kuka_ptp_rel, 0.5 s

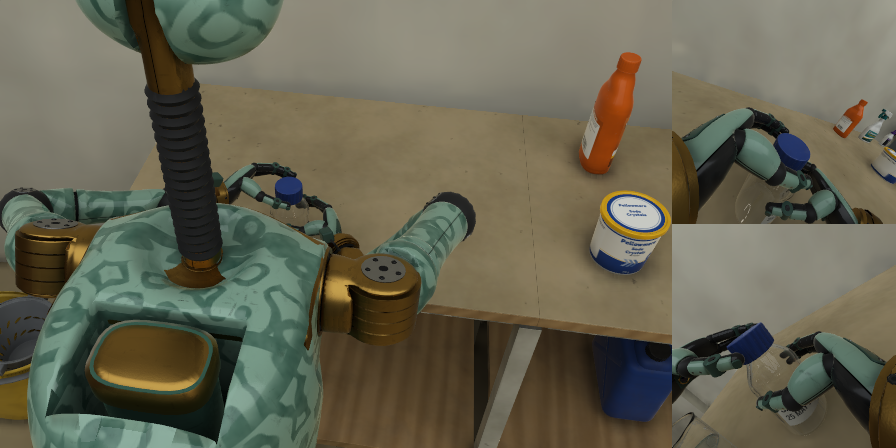R joints 78 23 39 91 -54 60 54, 452 -4 74, 25 95 -17, 97 -26 0, 61, tips 14 4 105, 19 77 105, 4 78 105. L joints 58 45 92 102 -27 13 -7, 454 3 131, 8 -95 -31, -100 -8 0, 61, tips 13 -1 105, 20 -74 105, 6 -77 105. Torso joints 744. Camera -389 -198 892, 71 10 -70, 15 -99 2

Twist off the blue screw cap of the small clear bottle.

R: GRIP(46.7)
R: SET_thumb({thumb_x -0.9, thumb_y 0.0, thumb_z 0.0})
L: GRIP(45.7)
L: SET_thumb({thumb_x 0.0, thumb_y -4.4, thumb_z -0.1})
L: SET_index({index_x 0.0, index_y 7.2, index_z 0.0})
L: SET_middle({middle_x -0.1, middle_y 7.3, middle_z 0.1})
